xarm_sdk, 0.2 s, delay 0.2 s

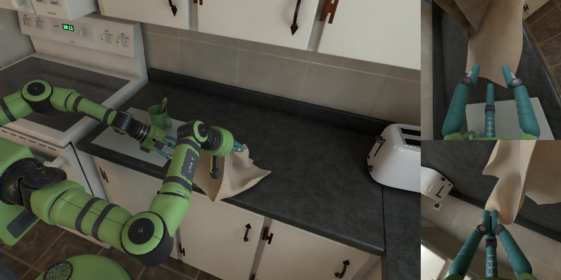R 476 -571 163, 66 -38 -64, -30 65 -70, 4. L 478 -353 60, 33 -73 -60, -91 -9 -40, 47. Camera -168 -734 774, 70 28 -66, 39 -92 2
right.set_servo_cartesian([476.2, -571.3, 163.3, -132.6, 18.6, -136.3])
right.set_gripper_position(35)
left.set_servo_cartesian([478.1, -353.3, 60.2, -146.4, -44.2, -109.2])
left.set_gripper_position(394)

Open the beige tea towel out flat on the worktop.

right.set_servo_cartesian([476.6, -571.4, 163.4, -132.7, 18.6, -136.4])
right.set_gripper_position(0)
left.set_servo_cartesian([482.9, -367.0, 28.3, -145.3, -44.6, -115.2])
